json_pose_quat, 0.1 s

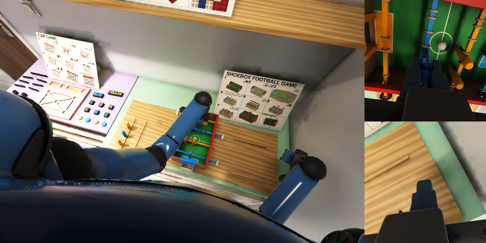R 429 -382 196, 47 -16 -87, -31 -95 1, 0. L 513 48 132, 0 0 -100, -100 2 0, 17. Base. Camera 93 18 923, 46 13 -88, 28 -96 0
{"right": {"position": [0.429, -0.382, 0.196], "rotation": [0.044, 0.954, -0.150, 0.254], "gripper": 0.000}, "left": {"position": [0.513, 0.048, 0.132], "rotation": [0.001, 0.699, -0.715, 0.000], "gripper": 0.017}, "base": [0.000, 0.000, 0.000]}

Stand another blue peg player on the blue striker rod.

{"right": {"position": [0.429, -0.383, 0.196]}, "left": {"position": [0.513, 0.048, 0.131], "rotation": [0.000, 0.699, -0.715, 0.000], "gripper": 0.000}}
